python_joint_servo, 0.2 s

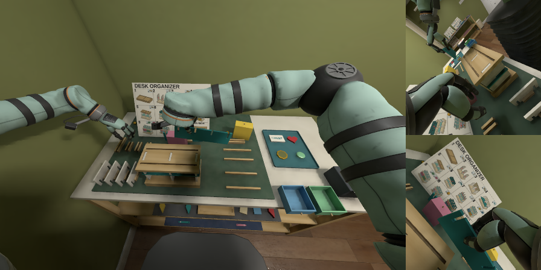R joints 106 24 -87 96 -149 100 -116, 481 68 1051, 4 -9 -99, 100 4 4, 1, tips 13 30 104, 17 44 105, 4 44 105. L joints 76 80 -82 82 -65 80 71, 481 342 993, 0 0 -100, 0 100 0, 26, tips 13 -20 104, 18 -58 105, 3 -58 105. Torso joints 286. Base. Camera 120 5 1414, 68 3 -74, 4 -100 0
right.servo_j([1.856, 0.419, -1.511, 1.678, -2.599, 1.745, -2.022])
right.gripper.move(0.001)
right.move_thumb(0.013, 0.030, 0.104)
right.move_index(0.017, 0.044, 0.105)
right.move_middle(0.004, 0.044, 0.105)
left.servo_j([1.319, 1.396, -1.433, 1.426, -1.128, 1.394, 1.235])
left.gripper.move(0.026)
left.move_thumb(0.013, -0.020, 0.104)
left.move_index(0.018, -0.058, 0.105)
left.move_middle(0.003, -0.058, 0.105)
torso.move(0.286)
base.move(0.000, 0.000, 0.000)

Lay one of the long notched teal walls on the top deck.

right.servo_j([1.874, 0.343, -1.529, 1.607, -2.583, 1.747, -2.022])
right.move_thumb(0.015, 0.045, 0.099)
right.move_index(0.016, 0.034, 0.101)
right.move_middle(0.004, 0.039, 0.102)
left.servo_j([1.310, 1.386, -1.435, 1.417, -1.126, 1.388, 1.230])
torso.move(0.290)
